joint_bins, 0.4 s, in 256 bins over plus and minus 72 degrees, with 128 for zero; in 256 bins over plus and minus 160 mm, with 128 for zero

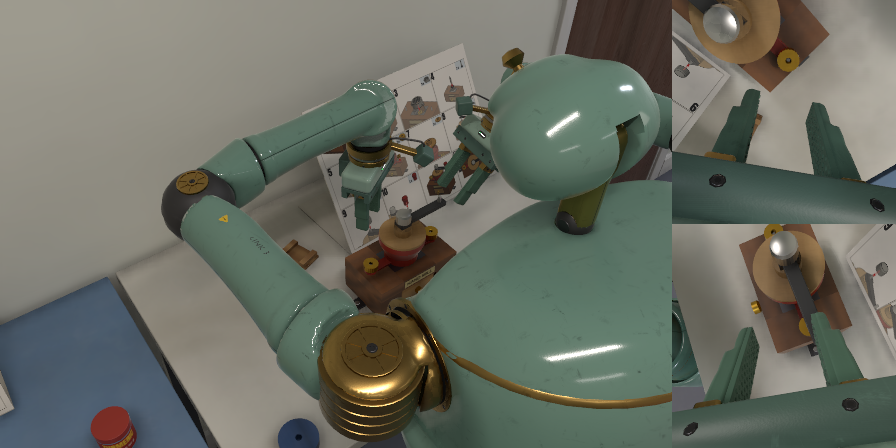R joints 75 54 -61 118 125 -86 -4, 437 -125 1007, 1 60 -80, 100 -2 0, 44. L joints 103 20 -87 102 132 -114 -21, 447 38 1010, 0 0 -100, -63 77 0, 39. Torso joints 296. Base. Camera -238 424 1731, 66 -31 -69, -45 -89 -2

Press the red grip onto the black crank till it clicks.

134 136 108 154 103 113 193 115 124 156 132 144 128 123 118 90 128 128 128 128
